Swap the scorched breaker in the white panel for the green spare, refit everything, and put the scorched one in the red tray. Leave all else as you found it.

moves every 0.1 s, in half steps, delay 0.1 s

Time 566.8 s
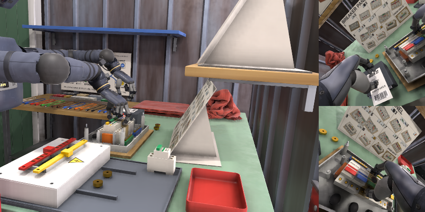C511 R463570528500600500598500478039t515521624i523575625m507575625r490541563l479539557e426515453 L463556586500600500402500521025t515473624i524433625m506433626r490460566l478461559e379513644

Rl500500498
Rr500500497l500500498
Rt503535488i498482495m500483494l500500498
hold
Rr500501497l500501498
hold
R500494500
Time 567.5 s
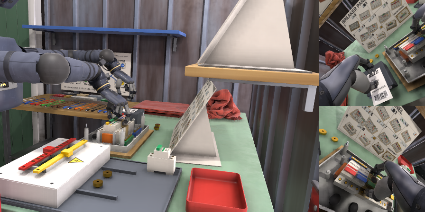C511 R463570528500600500598500478039t515520624i524574625m507574625r490541558l479540552e426514453 L463556586500600500402500521025t515473624i524433625m506433626r490460566l478461559e379513644

R500484500r499501499l500501499
R500472500
R500446500e498464496
R498434498r500501499 Le500498500
R498424500
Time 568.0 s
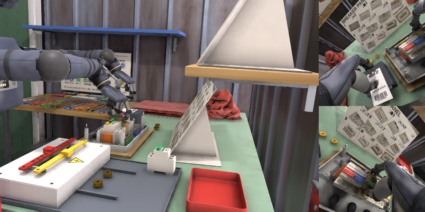C511 R463563527500600500598500478039t515520624i524574625m507574625r490542557l478541551e426508452 L463556586500600500402500521025t515473624i524433625m506433626r490460566l478461559e379514644

R500422500
R498440498
R500458500
R500480500
hold
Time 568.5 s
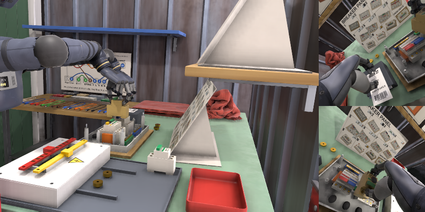C511 R463548527500600500598500478039t515520624i524574625m507574625r490543556l478541551e425502453 L463556586500600500402500521025t515473624i524433625m506433626r490460566l478461559e379513644

hold
R505500482
R512498459
R520496429
R528496402
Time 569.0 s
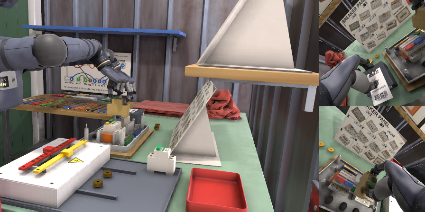C511 R465548522500600500598500478039t515520624i524574625m507574625r490543556l478541551e425502445 L463556586500600500402500521025t515473624i524433625m506433626r490460566l478461559e379513644

R533496384
R535496378e474502401
R535496380e468500406
R535496382e465506412
R535496380e461506418
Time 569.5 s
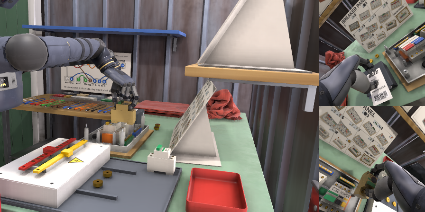C511 R474547492500600500598500478039t515520624i524574625m507574625r490543556l478541551e418504419 L463556586500600500402500521025t515473624i524433625m506433626r490460566l478461559e379513644

R535496378e457506422
R535496378498502500500e458504432
R535496380
R535496380
R535496380
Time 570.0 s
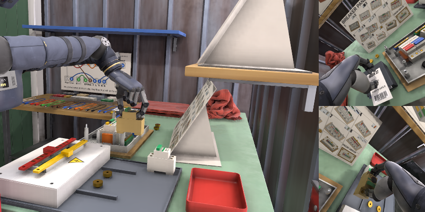C511 R484546459500600500597500478039t515520624i524574625m507574625r490543556l478541551e407506401 L463556586500600500402500521025t515473624i524433625m506433626r490460566l478461559e379513644

R535496380
R535498382e466504466
R532512390e476506475
R528530402e479514479
R522554427
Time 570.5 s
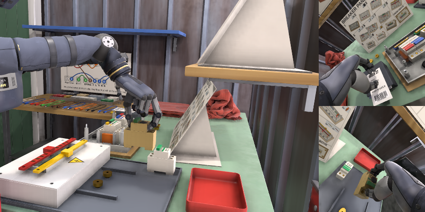C511 R494548429499600500597501478039t515520624i524574625m507574625r490543556l478541551e400509393 L463556586500600500402500521025t515473624i524433625m506433626r490460566l478461559e379514644

R515572449
R508578471
R503576488
R500562500
R498544502
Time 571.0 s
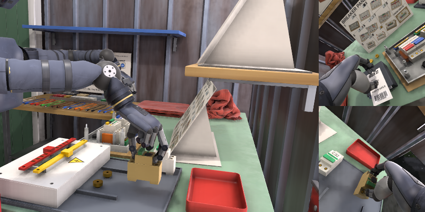C511 R497567419499600500597501478039t515520624i524574625m507574625r490543556l478541551e399517392 L463556586500600500402500521025t515473624i524433625m506433626r490460566l478461559e379514644

R498526502
R498512500
R500502500
R500500500t503527492i498486497m499487496
Rt501510498i499495499m500496499
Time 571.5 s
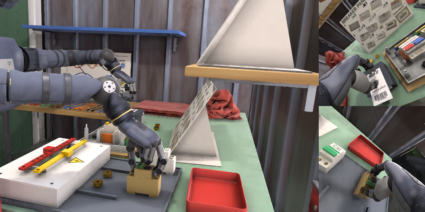C511 R497573419500600500597500478039t515520624i523574625m506574625r490543556l478541551e399519392 L463556586500600500402500521025t515473624i524433625m506433626r490460566l478461559e379514644

Rt500499500i500501500m500501500
Rt500498500i500502500m500502500
Rt500497500i500503500m500503500
Rt500497500i500504500m500504500
Rt500492500i500508500m500508500r500500503l500500503
Rt500494500i500505500m500505500r500499504l500499503
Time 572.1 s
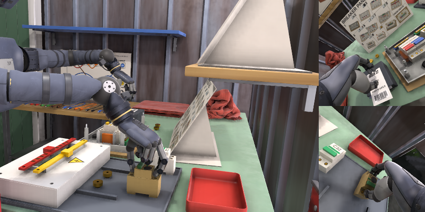C511 R497573419500600500597500478048t515516624i523578625m507579625r490543556l478541551e399519392 L463556586500600500402500521025t515473624i524433625m506433626r490460566l478461559e379514644

Rm500502500r500498507l501498506
Rr500499504l500499504
Rt500501500r500501503l500500503
Rr500500502l500500502
Rr500500502
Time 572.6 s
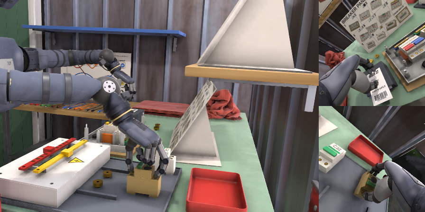C511 R497573419500600500597500478056t515511624i523583625m507582625r490541564l478540558e399519392 L463556586500600500402500521025t515473624i524433625m506433626r490460566l478461559e379514644

hold
Rr500499501l500500501
Rr500499501
R500494500
R500484500r500500501
R500466502l501499501
R500454506e504478502
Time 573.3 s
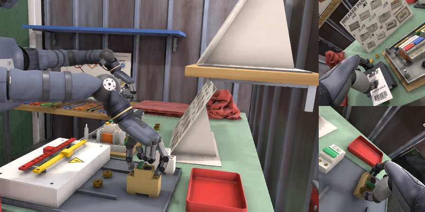C511 R497569419500600500597500478056t515511624i523583625m507582625r490540566l478539559e399518392 L463556586500600500402500521025t515473624i524433625m506433626r490460566l478461559e379514644

R505450520e510474507
R512454537e523476521
R521466557e534486532
R528480574e539490542
R531488584e545488551
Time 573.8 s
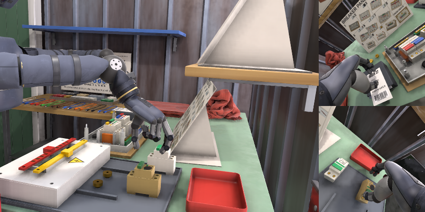C511 R501559431500600500597500478056t515511624i523583625m507582625r490540566l479539560e405513398 L463556586500600500402500521025t515473624i524433625m506433626r490460566l478461559e379513644

R529490586
R527490583
R524492573
R519494555
R514496537 L500500498
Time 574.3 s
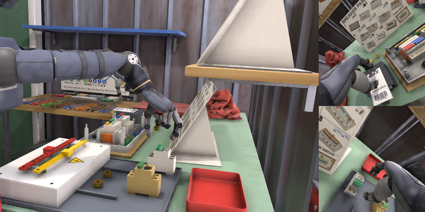C511 R507557451499600499597500478056t515511624i523583625m507582625r490540566l479539560e415512412 L463556586500600500402500521025t515473624i524433625m506433626r490460566l478461559e379514644

R507496520 L500500500
hold
hold
hold
R500512500
R500526500
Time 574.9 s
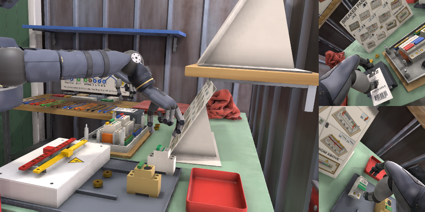C511 R508556453500600500597500478056t515511624i523583625m507582625r490540566l479539560e416512415 L463556586500600500402500521025t515473624i524433625m506433626r490460566l478461559e379514644

R500544500
R500556500502502500500
R498558500e498524498
R498550500e500516500
R500532498
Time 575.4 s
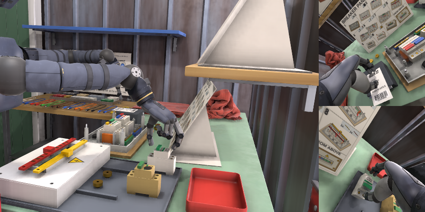C511 R508569453500600500597500477056t515511624i523583625m507582625r490540566l479539560e416517414 L463556586500600500402500521025t515473624i524433625m506433626r490460566l478461559e379513644

R500518500
R500506500
hold
hold
Rt500504500i500496500m500496500
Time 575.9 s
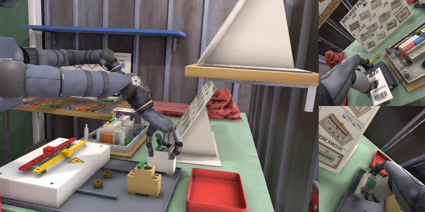C511 R508573453500600500597500477056t515511624i523583625m507582625r490540566l479539560e416519414 L463556586500600500402500521025t515473624i524433625m506433626r490460566l478461559e379513644

Rt500512500i500488500m500488500
Ri500488500m500488500
Rt500503500i500496500m500496500
Rt501508498i500498499m499498498r500500499l500501499
Rt502523494i499492498m499492496r500500497l500500497
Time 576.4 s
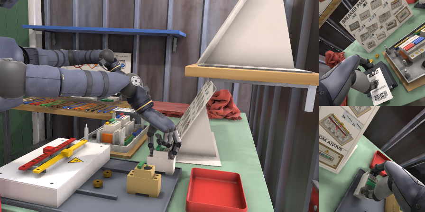C511 R508573453500600500597500477042t515517625i524575625m507575626r490540566l479539560e416519414 L463556586500600500402500521025t515473624i524433625m506433626r490460566l478461559e379513644

Rt503535489i498485496m499485494l501500497
R500498500t503532490r500500497l501500497
Rt503534489i498481495m500482494r500500497l501501497
Ri499481496
Rr500500497l500500498
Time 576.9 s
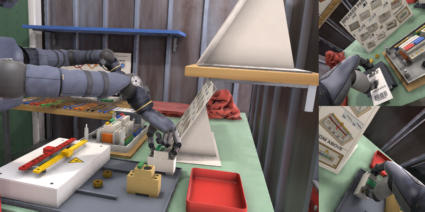C511 R508573453500600500597500477039t515520624i523574625m507574625r490540561l479540555e416519414 L463556586500600500402500521025t515473624i524433625m506433626r490460566l478461559e379513644

Rr500500497l500500498
hold
Ri498483496r500501497l500501498
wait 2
Rm499483495r499501499l500501499
hold
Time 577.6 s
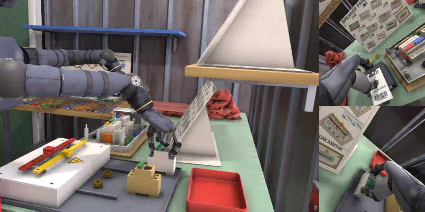C511 R508573453500600500597500477039t515520624i524574625m507574625r490542557l478541551e416519414 L463556586500600500402500521025t515473624i524433625m506433626r490460566l478461559e379513644

R500496500
Rr500502499
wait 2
R498496500
R498494500
R500490500
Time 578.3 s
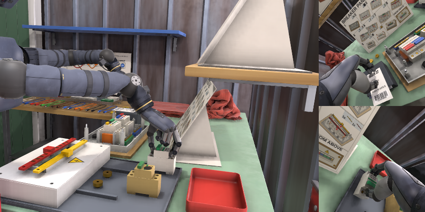C511 R508572453500600500597500477039t515520624i524574625m507574625r490543556l478541551e416518414 L463556586500600500402500521025t515473624i524433625m506433626r490460566l478461559e379513644

R500482500
R500468500
R498454500
R498444500
R498442500
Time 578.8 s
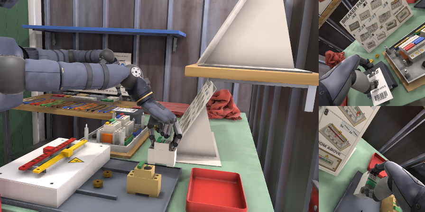C511 R508563453500600500597500477039t515520624i524574625m507574625r490543556l478541551e416515414 L463556586500600500402500521025t515473624i524433625m506433626r490460566l478461559e379513644

R500452500
R500470500
R500486500
hold
hold
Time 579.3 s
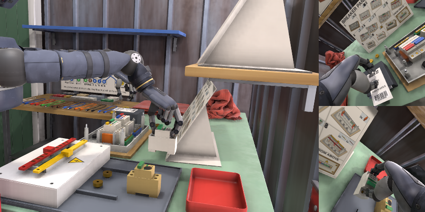C511 R508556453500600500597500477039t515520624i524574625m507574625r490543556l478541551e416512414 L463556586500600500402500521025t515473624i524433625m506433626r490460566l478461559e379513644

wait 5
R488496505
R477490511e493488488
R459482522e487482481
R442476532
R426470542
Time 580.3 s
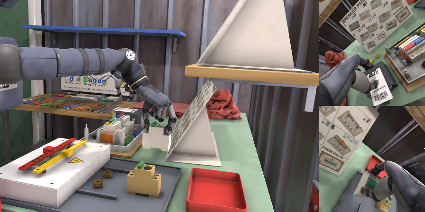C511 R500554457500600500597500477039t515520624i524574625m507574625r490543556l478541551e414509411 L463556586500600500402500521025t515473624i524433625m506433626r490460566l478461559e379514644

R419466549
R419470559
R428476568
R443482582t505535488e518480531
R455488593e527478548 L500500500
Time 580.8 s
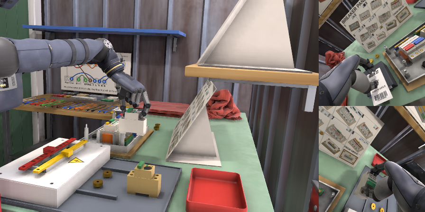C511 R481547474500600500597500477039t515520624i524574625m507574625r490543556l478541551e413505410 L463556586500600500402500521025t515473624i524433625m506433626r490460566l478461559e379514644

R464496600
R468500604
R470498606
R470498606500498500500e529490582
R470498604e525490587
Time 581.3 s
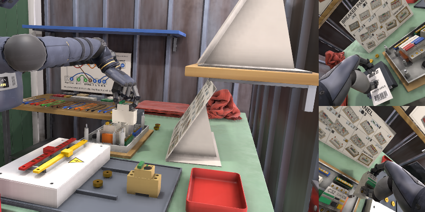C511 R471547504500600500597500477039t516520624i524574625m507574625r490543556l478541551e422503430 L463556586500600500402500521025t515473624i524433625m506433626r490460566l478461559e379514644

R470498602e519490585
R470500594
R473502582
R478506563
R483512543
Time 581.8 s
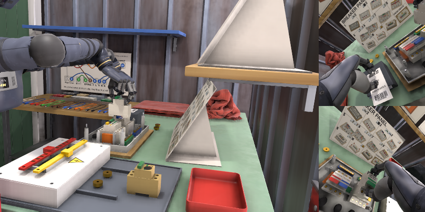C511 R465548524500600500597500477039t516520624i524574625m507574625r490543556l478541551e425502450 L463556586500600500402500521025t515473624i524433625m506433626r490460566l478461559e379514644

R487516525t503534488i498482495
R495516510
R498514502
R498510500
hold
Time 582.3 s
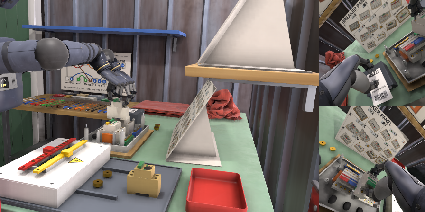C511 R463552528500600500597500477039t516520624i524574625m507574625r490543556l478541551e425504453 L463556586500600500402500521025t515473624i524433625m506433626r490460566l478461559e379514644

hold
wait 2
R500500498500498500500
R500504498498496500500
R498508500
R498510500
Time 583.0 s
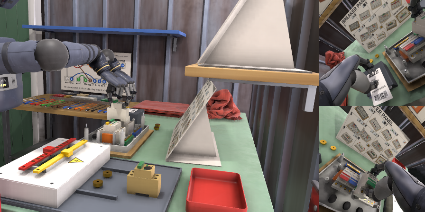C511 R463553527500600499598500479039t516520624i524574625m507574625r490543556l478541551e426505453 L463556586500600500402500521025t515473624i524433625m506433626r490460566l478461559e379514644

R498510500
R500508498t502534489
R500504498
hold
R498500500
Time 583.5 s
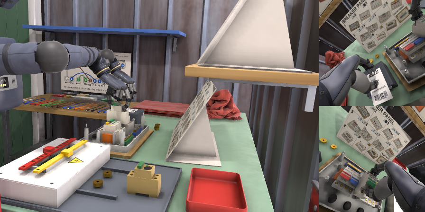C511 R463555527500600499598500479039t515520624i524574625m507574625r490543556l478541551e426506453 L463556586500600500402500521025t515473624i524433625m506433626r490460566l478461559e379514644

hold
hold
R500504500
R500514500
R500528500e500506500
R500536500 Le498496500
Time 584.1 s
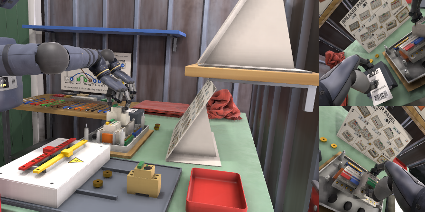C511 R463559527500600499598500479039t515520624i524574625m507574625r490543556l478541551e426507453 L463556586500600500402500521025t515473624i524433625m506433626r490460566l478461559e379514644

R500540500
R498542500
R498540498
R500530498
R500522498
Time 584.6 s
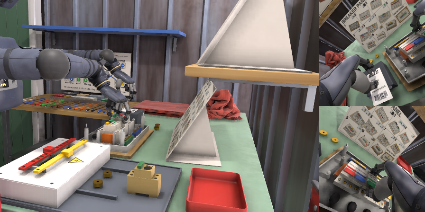C511 R463570527500600499598500479039t515520624i524574625m507574625r490543556l478541551e426512453 L463556586500600500402500521025t515473624i524433625m506433626r490460566l478461559e379513644

R498516500
R498510500
R498510498
hold
hold
R498506498
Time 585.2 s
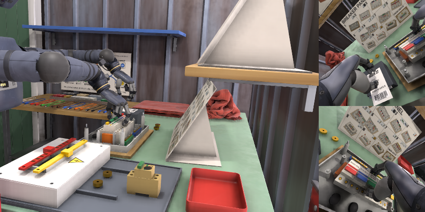C511 R463571527500600499598500479039t515520624i524574625m507574625r490543556l478541551e426514453 L463556586500600500402500521025t515473624i524433625m506433626r490460566l478461559e379513644

R498504498
R498500498
R498496498
R498494498
hold
R498494498
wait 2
R498496498
R498500498t502526493i498486497m499487496
Rt500509498i499495499m500495499
Rt500499500i500501500m500501500
Rt500498500i500502500m500502500 L500500498
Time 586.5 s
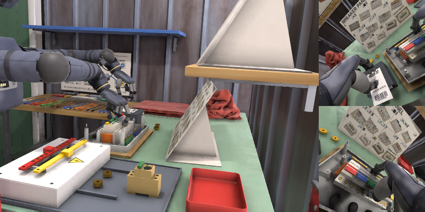C511 R463571527500600499598500479040t515520624i524575625m507575625r490543556l478541551e426514453 L463556586500600500402500521025t515473624i524433625m506433626r490460566l478461559e379513644

Rt500497500i500503500m500503500
Rt500496500i500504500m500504500 L498500500
Rt500491500i500508500m500507500r500498503l500499501
Rt500494500i500505500m499505500r500499503l500498505
Ri500502500m499502500r500498507l500499504
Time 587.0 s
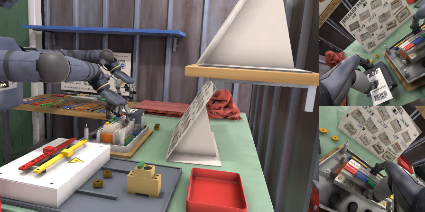C511 R463571527500600499598500479054t515513624i524582625m507582625r490542557l478541552e426514453 L463556586500600500402500521025t515473624i524433625m506433626r490460566l478461559e378513644

Ri500499500r500499503l500499503
Rr500497504l501500502
Rr500499503 L500498500
Rr500500504l501500502
Rt500501500r500500502l500500502
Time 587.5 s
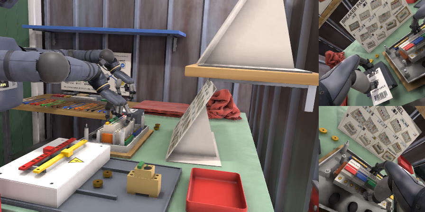C511 R463571527500600499598500479057t515511624i524582625m506582625r490540564l479540557e426514453 L463556586500600500402500521025t515473624i524433625m506433626r490460566l478461559e378513644

Rr500500502
R500498500r500500501l500500502
R500494500
R500484500
R498470500
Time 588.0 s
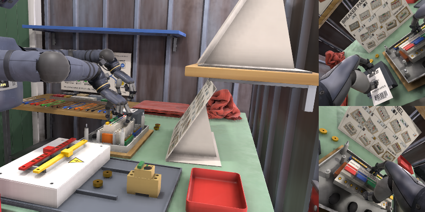C511 R463569527500600499598500479056t515511624i524582625m506582625r490540566l479540559e426513453 L463556586500600500402500521025t515473624i524433625m506433626r490460566l478461559e378513644

R498456496i500499500m500499500
R495448480
R490448459 L500500498
R482460433t500506500i500497500m500497499r500500499e492474434 L500500494
R477472411t500503500m500497500r500501500e485476411 L499500484
